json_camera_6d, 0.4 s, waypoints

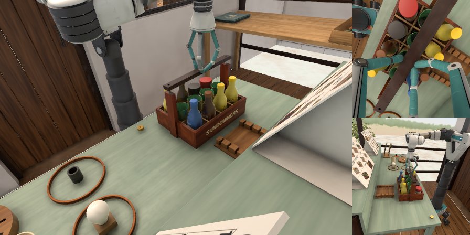R 95 -179 781, 6 77 63, 67 44 -60, 21, tips 0 -25 199, 6 11 195, -7 11 195. Base. Camera 566, -9 -79 -60
{"arm": {"position": [0.095, -0.179, 0.781], "rotation": [0.744, -0.456, 0.489, 0.666, 0.440, -0.603], "gripper": 0.021, "thumb": [0.000, -0.025, 0.199], "index": [0.006, 0.011, 0.195], "middle": [-0.007, 0.011, 0.195]}, "base": [0.000, 0.000, 0.000]}

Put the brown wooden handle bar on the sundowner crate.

{"arm": {"position": [0.096, -0.172, 0.786], "rotation": [0.744, -0.456, 0.489, 0.666, 0.440, -0.603], "gripper": 0.006, "thumb": [0.000, -0.010, 0.195], "index": [0.006, 0.004, 0.194], "middle": [-0.007, 0.004, 0.194]}, "base": [0.001, 0.001, 0.000]}
